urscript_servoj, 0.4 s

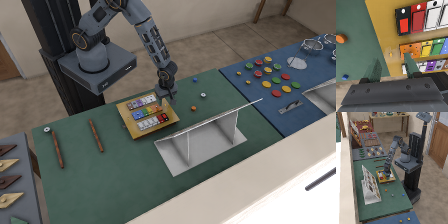R joints -10 35 114 0 32 35, 468 76 93, 0 0 -100, -43 -90 0, 56. Torso joints 568. Base. Camera 878 -543 919, -33 53 -78, 80 59 6
servoj([-0.1821, 0.6079, 1.9827, 0.0059, 0.5499, 0.6178])
rq_move(103)
set_torso([0.568])
set_base([0.000, 0.000, 0.0000])

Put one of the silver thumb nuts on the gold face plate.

servoj([-0.2005, 0.5890, 1.9623, 0.0054, 0.5902, 0.5691])
rq_move(130)
set_base([0.000, 0.000, 0.0003])
